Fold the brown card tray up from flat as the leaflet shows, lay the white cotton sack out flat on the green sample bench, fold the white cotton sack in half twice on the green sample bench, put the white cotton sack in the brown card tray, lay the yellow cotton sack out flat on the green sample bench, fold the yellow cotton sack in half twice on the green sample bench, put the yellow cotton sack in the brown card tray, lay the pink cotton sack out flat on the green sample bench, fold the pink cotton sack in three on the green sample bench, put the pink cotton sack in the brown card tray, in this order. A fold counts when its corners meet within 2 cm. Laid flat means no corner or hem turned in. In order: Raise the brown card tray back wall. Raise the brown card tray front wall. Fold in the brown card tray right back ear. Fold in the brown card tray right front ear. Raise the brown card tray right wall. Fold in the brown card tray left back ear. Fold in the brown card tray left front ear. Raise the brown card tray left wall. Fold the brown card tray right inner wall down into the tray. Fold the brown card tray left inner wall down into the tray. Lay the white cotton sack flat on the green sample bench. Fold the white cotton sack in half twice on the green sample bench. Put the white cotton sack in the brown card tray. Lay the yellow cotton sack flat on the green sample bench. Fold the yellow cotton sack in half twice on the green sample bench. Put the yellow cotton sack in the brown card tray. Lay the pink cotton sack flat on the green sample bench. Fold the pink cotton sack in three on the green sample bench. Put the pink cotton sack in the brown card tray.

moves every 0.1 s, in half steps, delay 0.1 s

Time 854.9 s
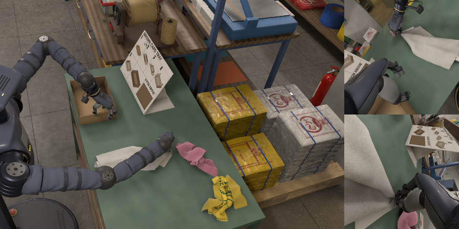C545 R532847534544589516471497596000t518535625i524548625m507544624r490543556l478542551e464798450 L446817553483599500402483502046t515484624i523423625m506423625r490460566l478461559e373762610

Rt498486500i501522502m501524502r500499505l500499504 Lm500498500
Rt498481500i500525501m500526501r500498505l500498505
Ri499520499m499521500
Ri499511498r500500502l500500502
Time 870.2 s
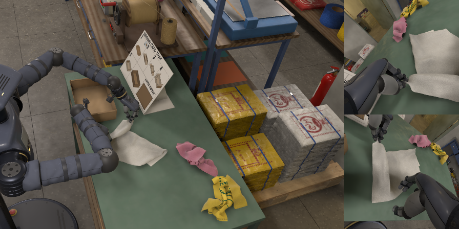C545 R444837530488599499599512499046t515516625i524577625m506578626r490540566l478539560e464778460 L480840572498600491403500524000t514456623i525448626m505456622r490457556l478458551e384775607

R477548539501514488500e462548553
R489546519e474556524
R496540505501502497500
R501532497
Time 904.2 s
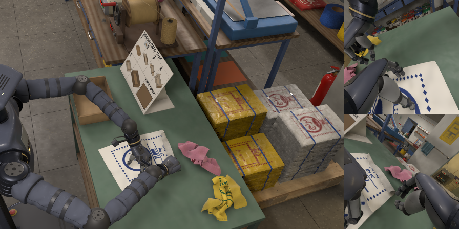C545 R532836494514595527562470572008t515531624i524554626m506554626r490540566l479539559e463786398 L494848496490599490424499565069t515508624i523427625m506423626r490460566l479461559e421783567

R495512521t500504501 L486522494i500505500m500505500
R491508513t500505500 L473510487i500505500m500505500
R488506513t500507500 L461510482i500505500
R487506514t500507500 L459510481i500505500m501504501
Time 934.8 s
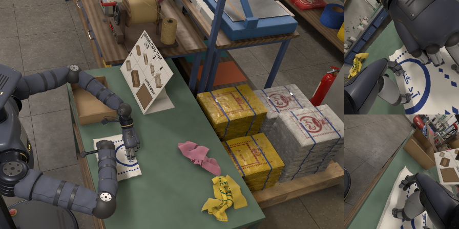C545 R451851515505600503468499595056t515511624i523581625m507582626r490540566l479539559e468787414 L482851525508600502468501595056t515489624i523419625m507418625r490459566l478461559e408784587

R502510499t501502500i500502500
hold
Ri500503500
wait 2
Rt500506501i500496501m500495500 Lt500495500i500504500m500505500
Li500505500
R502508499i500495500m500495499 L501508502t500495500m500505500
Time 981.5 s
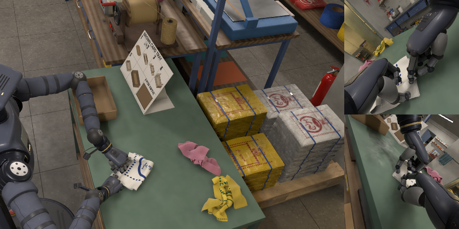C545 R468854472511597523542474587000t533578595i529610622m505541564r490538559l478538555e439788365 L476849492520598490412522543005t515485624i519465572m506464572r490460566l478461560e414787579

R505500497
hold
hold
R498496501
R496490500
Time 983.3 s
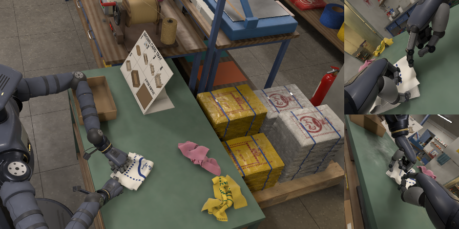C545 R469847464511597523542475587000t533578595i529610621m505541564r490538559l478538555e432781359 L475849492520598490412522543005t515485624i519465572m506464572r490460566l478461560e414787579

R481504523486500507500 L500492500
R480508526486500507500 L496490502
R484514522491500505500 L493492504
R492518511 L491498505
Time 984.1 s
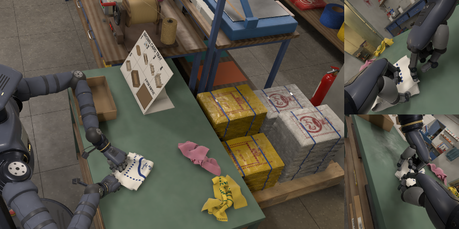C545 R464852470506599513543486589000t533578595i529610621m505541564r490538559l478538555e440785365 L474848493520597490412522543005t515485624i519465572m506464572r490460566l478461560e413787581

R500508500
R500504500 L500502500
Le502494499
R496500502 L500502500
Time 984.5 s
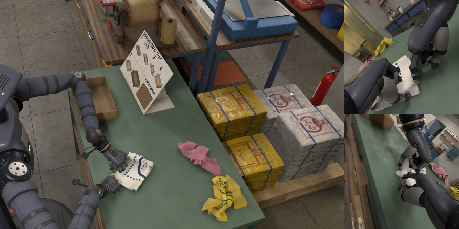C545 R464854470506599513543486589000t533578595i529610621m505541564r490538559l478538555e440786366 L474849493520597490412522543005t515485624i519465572m506464572r490460566l478461560e413787581

R494500505
R492500506
R490500507
R490500507
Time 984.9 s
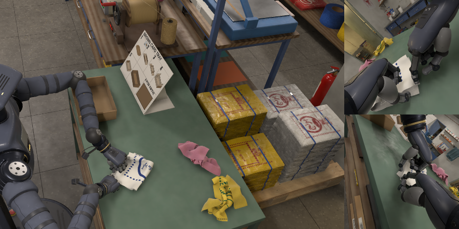C545 R463854470506599513543486589000t533578595i529610621m505541564r490538559l478538555e440787366 L474849493520598490412522543005t515485624i519465572m506464572r490460566l478461560e413786580

R492500506
R494500505
hold
hold
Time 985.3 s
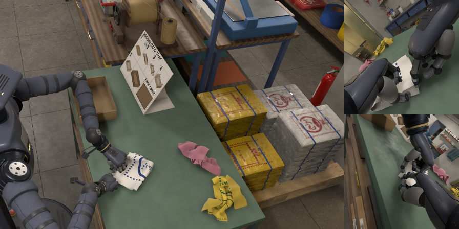C545 R461854472506599513543486589000t533578595i529610621m505541564r490538559l478538555e441787367 L474849492520598490412522543005t515485624i519465572m506464572r490460566l478461560e413786580

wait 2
R500496500
R500490500
R499484498
R502482495
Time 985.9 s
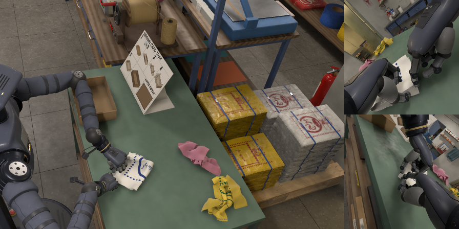C545 R461852472506599513543486589000t533578595i529610621m505541564r490538559l478538555e441787367 L474849492520598490412522543005t515485624i519465572m506464572r490460566l478461560e413786580

R512486489
R521492485
R523498484
R519504488
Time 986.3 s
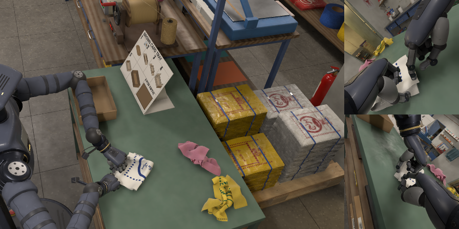C545 R465850469506599513543486589000t533578595i529610621m505541564r490538559l478538555e439785365 L474849492520598490412522543005t515485624i519465572m506464572r490460566l478461560e413786580

R510508493
R504512498
R500514500
R498514501
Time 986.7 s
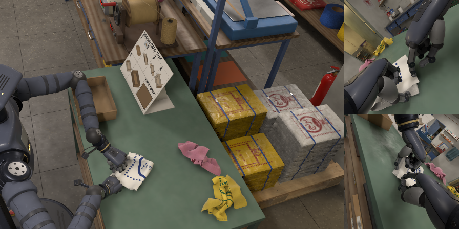C545 R466852468506599513543486589000t533578595i529610621m505541564r490538559l478538555e439784364 L474849492520598490412522543005t515485624i519465572m506464572r490460566l478461560e413786580

R500510500
R500508500
hold
hold
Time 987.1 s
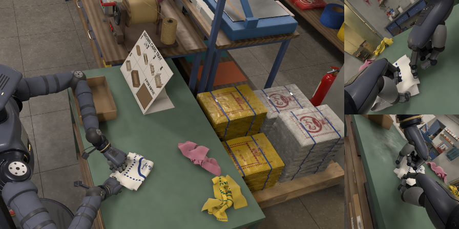C545 R466854468506599513543486589000t533578595i529610621m505541564r490538559l478538555e439785365 L474849492520598490412522543005t515485624i519465572m506464572r490460566l478461560e413786580

hold
R500502500
R500504500
R499504503
R497502504i500500501
R494502505
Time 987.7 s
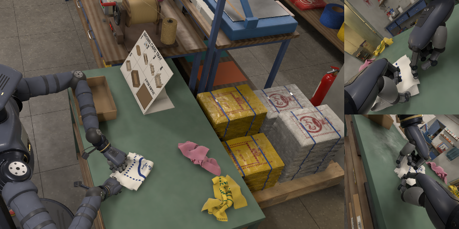C545 R466854468506599513543486589000t533578595i528610621m505541564r490538559l478538555e439786365 L474849492520598490412522543005t515485624i519465572m506464572r490460566l478461560e413786580

R490502507
R490502507i501498501
R490500507i501497501
hold
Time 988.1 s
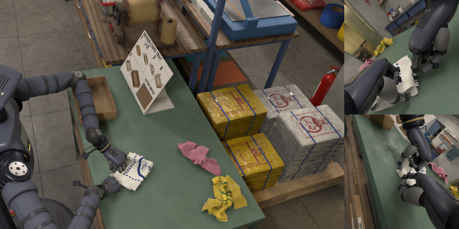C545 R465854469506599513543486589000t533578595i528612621m505541564r490538559l478538555e440787365 L474849492520598490412522543005t515485624i519465572m506464572r490460566l478461560e413786580

Ri500497501
hold
hold
R500496500 L500494500
R499486498498500501500i500497500 L500488500
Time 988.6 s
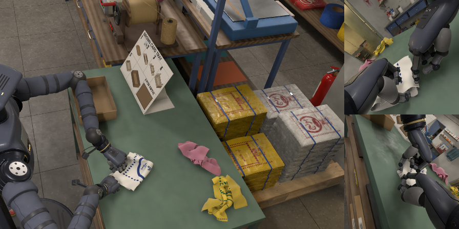C545 R464854470506599513543486589000t533578595i529610621m505541564r490538559l478538555e440787366 L474849492520598490412522543005t515485624i519465572m506464572r490460566l478461560e413786580

R504472495494504501500i500498500e504482500 L500478500
R511462495492508502500i500501499 L500470500
R519454493489512505500 L500468500
R527450491486516507500i500502500 L500470500
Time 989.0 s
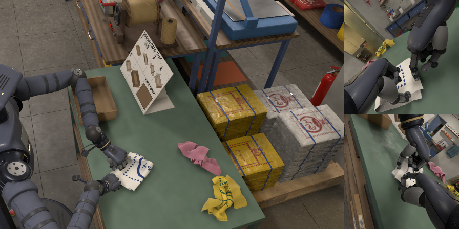C545 R465848469505600509547490588000t533578595i529608621m505541564r490538559l478538555e440784365 L474844493520597490412522543005t515485624i519465572m506464572r490460566l478461560e413784581

R525456492486516507500 L500476500
R518468495489512505500 L500482500
R510484497
R502494499
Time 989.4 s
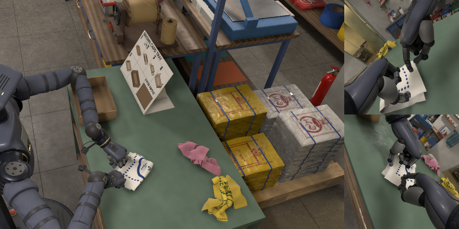C545 R470839467501600500556500583000t533578595i529610622m505541564r490538559l478538555e443781367 L474839493520597490412522543005t515485624i519465572m506464572r490460566l478461560e413780582

R500500500498500501500
hold
R500500500
hold
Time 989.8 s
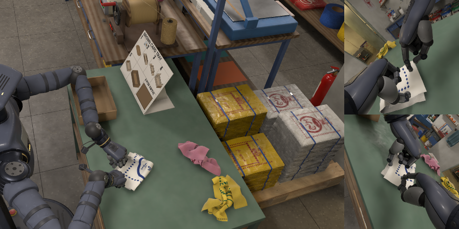C545 R470839467500600499556501583000t533578595i529610622m505541564r490538559l478538555e444781368 L474839493520597490412522543005t515485624i519465572m506464572r490460566l478461560e413780582

Rt499493507i499499500m500499504
Rt497473523i497498502m500499523r500500501
Rt490439531i496497502m500526552r500500502l501500501
Rt487425521i496496502m501559554r500501505l501500502
Rt486439506m501558534l501501504
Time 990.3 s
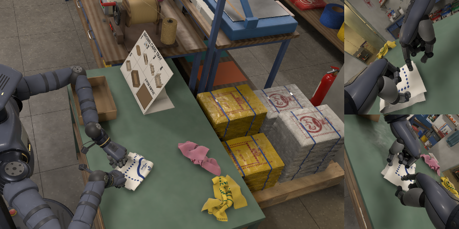C545 R470839467500600499556501583008t530552618i526609623m505541591r490538559l478538555e443781368 L474839492520597490412522543005t515485624i519465572m506464572r490460566l478461560e413780581

Rt491465497
Rt495485497m500518500r500501502
Rm500510500
Rl500501501
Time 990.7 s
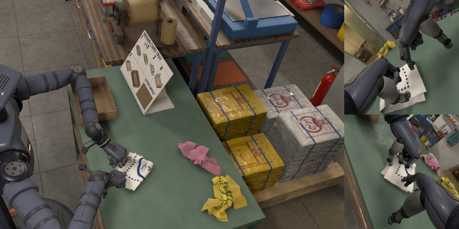C545 R470839467500600499556501583096t516490624i524606624m506600625r490539564l479538559e443781368 L474839492520597490412522543005t515485624i519465572m506464572r490460566l478461560e413780581

Rr500501501
R497498495502500499500t500508501i500487501m500491500r500501502 L500500496
R493496486504500498500t500511501i500484501m500488500 L501504488
R485494471505500497500t500513501i500486501m500489500 L500510478
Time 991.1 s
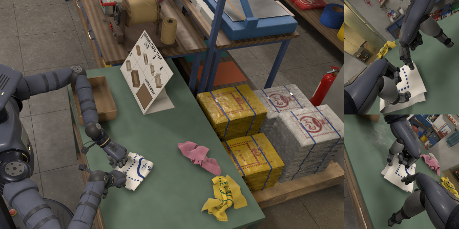C545 R470839466500600499556500583096t515490624i524602625m506604626r490540565l478539560e443780367 L474839492520597490412522543005t515485624i519465572m506464572r490460566l478461560e413780581

R479492459507500496500t500512500i500487500m500488500 L500516469e515512477
R476492454509500495500t500512500i500494500m500488500 L502516463e519512470
R478492453509500495500t500511500i500495500m500488500 L502516465e518514469
R483494462505500497500t500505500i500497500m500495500 L502518472
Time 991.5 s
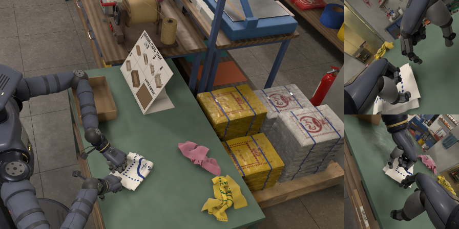C545 R466838459503600505556494583064t515507625i524584625m506587626r490540566l478539560e432778359 L474842486520598490412522543005t515485624i519465572m506464572r490460566l478461560e416783576

R489496479504500498500t500503500m500497500 L501518484
R495498494t500504500i500497500m500497500r500500499 L499518494
R499500498t500501500i500499500m500499500 L502516499
Rt500506499i500496500m500496499l501500499 L500516500
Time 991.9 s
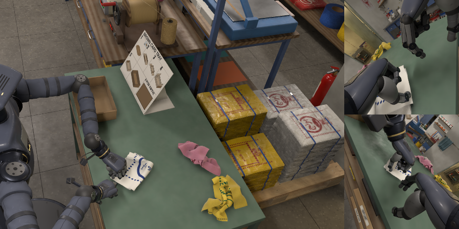C545 R463836453505600508556491583053t515513625i524581625m506581626r490540566l478539560e424775354 L474846482520598490412522543005t515485624i519465572m506464572r490460566l478461560e418786572

Rt500499500i500501500m500501500l501500500 L500514500
Ri500501500 L500508500
Rr500500501 L500504500
L496502502
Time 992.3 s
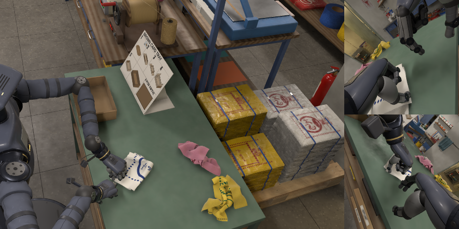C545 R463837453505600508556491583050t515515624i524580625m506580625r490540566l479539559e424775354 L474849482520597490412522543005t515485624i519465572m506464572r490460566l478461560e418788572

L495502503
L493502504
L491502505
L492502506
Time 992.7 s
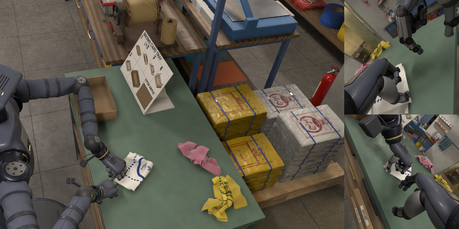C545 R463837453505600508556491583052t515514625i524580625m506581626r490540566l479539560e424775354 L474849482520598490412522543004t515484624i519465572m506464572r490460566l478461560e417788573

L494502505
L495502503
hold
hold
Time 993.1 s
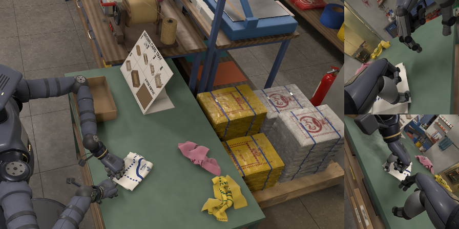C545 R463837453505600508556491583052t515514625i524580625m506581626r490540566l479539560e424775354 L472849483520597490412522543004t515484624i519465572m506464572r490460566l478461560e417789574

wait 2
Rt504502500i500504500
Rt530518498i501519498m500511501r500499505l500499501
Rt550540486i502541489m500535500r498507531l499500516
Rt548560468i502549479m499556489r494547553l492520539
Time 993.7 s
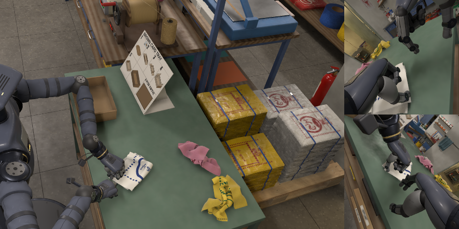C545 R463837453505600508556491583053t534522625i524593625m506587627r490539570l479539561e424775354 L472849483520598490412522543004t515483624i519465572m506464572r490460566l478461560e417789574

Rt518568456i501538479m498556477r490592533l482563537
Rt488555462m499536477r490593499l481577512
Rt484529479i501509492m499516486r499553482l486558488
Rt492507496i501503497m500503497l495523486
